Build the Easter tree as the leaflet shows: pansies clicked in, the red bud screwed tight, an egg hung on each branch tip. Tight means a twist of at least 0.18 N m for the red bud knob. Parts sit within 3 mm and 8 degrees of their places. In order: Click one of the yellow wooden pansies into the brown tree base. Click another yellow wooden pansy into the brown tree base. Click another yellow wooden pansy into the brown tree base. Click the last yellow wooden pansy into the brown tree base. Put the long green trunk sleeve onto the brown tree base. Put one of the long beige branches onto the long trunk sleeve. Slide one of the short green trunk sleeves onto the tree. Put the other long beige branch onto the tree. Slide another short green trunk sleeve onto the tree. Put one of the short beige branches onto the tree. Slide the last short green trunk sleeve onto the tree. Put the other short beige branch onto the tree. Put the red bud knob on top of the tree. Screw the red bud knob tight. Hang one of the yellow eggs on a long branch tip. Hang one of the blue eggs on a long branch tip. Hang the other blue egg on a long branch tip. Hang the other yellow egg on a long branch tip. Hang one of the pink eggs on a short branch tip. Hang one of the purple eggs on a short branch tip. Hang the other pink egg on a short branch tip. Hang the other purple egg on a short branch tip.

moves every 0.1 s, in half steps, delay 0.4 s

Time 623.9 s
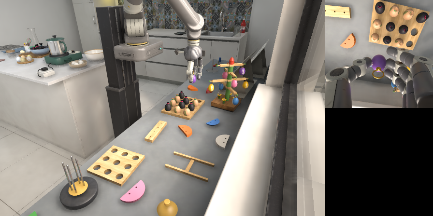C529 R540606529500600497533502594032t500471675i530526677m500527678r470526677e472467515

R547494547502474499500
R548498539500478500500e546520501
R551502535500482500500e547524500
R549504529500488500500e546522501
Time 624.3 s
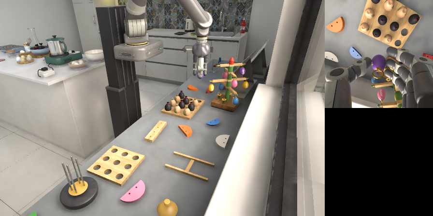C529 R552605542501600498510502599032t500471675i530526677m500527678r470526677e484470516

R543506521500492500500e541520502
R536506516500494497500e532518503
R531506512500494497500e527516503
R526502508e522512503
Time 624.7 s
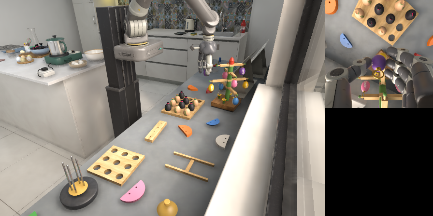C529 R563605549500600498496502600032t500471675i530526677m500527678r470526677e494474516

R520502507500498500500e518510504
R514502505e512508503
R508500504e508504501
Re503502500
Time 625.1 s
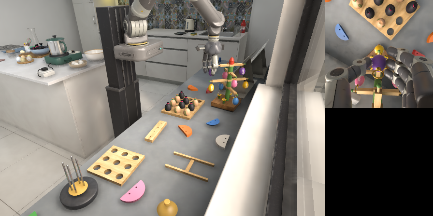C529 R571606552501600498492502600032t500471675i530526677m500527678r470526677e501478516

R500500500
hold
hold
R504498499
